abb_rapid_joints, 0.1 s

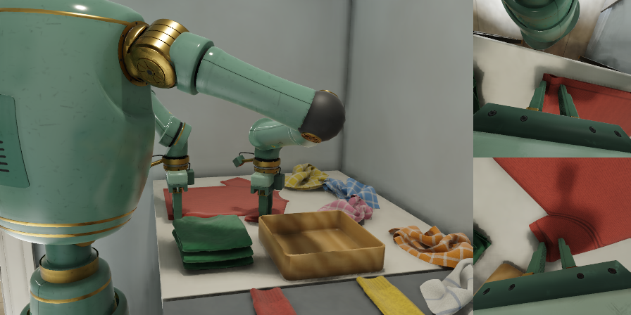R joints 43 68 -67 118 86 -89 159, 351 -324 815, 0 0 -100, 99 14 0, 25. L joints 82 -14 -116 95 96 -83 92, 255 -114 814, 0 0 -100, 74 67 0, 25. Torso joints 340. Base. Camera -595 -769 1222, 85 48 -24, 49 -87 1
T_ROB_R: MoveAbsJ [43.5,67.6,-67.3,118.0,86.5,-89.5,158.7], vmax, fine, tool0;
T_ROB_R: g_MoveTo 25.1;
T_ROB_L: MoveAbsJ [81.6,-14.2,-116.1,94.8,96.1,-82.8,91.6], vmax, fine, tool0;
T_ROB_L: g_MoveTo 24.9;
Set_torso [340.0];
Set_base [0.0,0.0,0.0];

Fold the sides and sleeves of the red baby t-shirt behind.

T_ROB_R: MoveAbsJ [43.6,67.1,-67.3,117.1,86.5,-89.5,158.3], vmax, fine, tool0;
T_ROB_R: g_MoveTo 23.5;
T_ROB_L: MoveAbsJ [81.4,-13.8,-116.1,94.4,96.2,-82.6,90.8], vmax, fine, tool0;
T_ROB_L: g_MoveTo 22.5;
Set_base [0.2,-0.1,0.0];
